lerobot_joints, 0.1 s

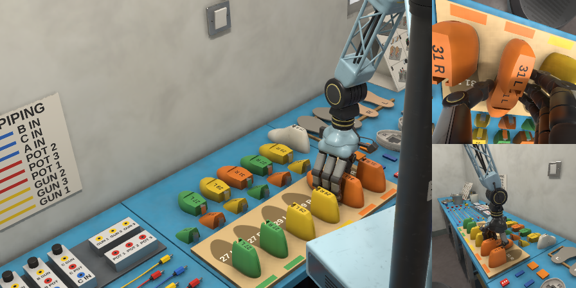R joints 34 44 20 120 -26 22 -110, 583 -138 50, -1 8 -100, -42 90 8, 50, tips 0 -31 176, 30 50 178, 0 42 180, -30 42 180. Torso joints 530. Camera -557 700 1067, 78 -33 -53, -44 -89 -9
{"j1.pos": 33.6, "j2.pos": 44.0, "j3.pos": 19.8, "j4.pos": 120.0, "j5.pos": -25.7, "j6.pos": 21.9, "j7.pos": -109.7, "grip.pos": 33, "thumb_x.pos": 0.0, "thumb_y.pos": -31.4, "thumb_z.pos": 175.9, "index_x.pos": 30.3, "index_y.pos": 50.3, "index_z.pos": 178.1, "middle_x.pos": 0.0, "middle_y.pos": 41.9, "middle_z.pos": 179.9, "ring_x.pos": -30.3, "ring_y.pos": 42.0, "ring_z.pos": 179.7, "t1.pos": 529.8}

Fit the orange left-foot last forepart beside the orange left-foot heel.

{"j1.pos": 33.3, "j2.pos": 44.5, "j3.pos": 19.4, "j4.pos": 120.0, "j5.pos": -25.9, "j6.pos": 21.2, "j7.pos": -109.5, "grip.pos": 23, "thumb_x.pos": 0.0, "thumb_y.pos": -10.7, "thumb_z.pos": 169.1, "index_x.pos": 30.3, "index_y.pos": 50.4, "index_z.pos": 178.0, "middle_x.pos": 0.0, "middle_y.pos": 28.4, "middle_z.pos": 178.0, "ring_x.pos": -30.3, "ring_y.pos": 26.5, "ring_z.pos": 176.8, "t1.pos": 529.9}
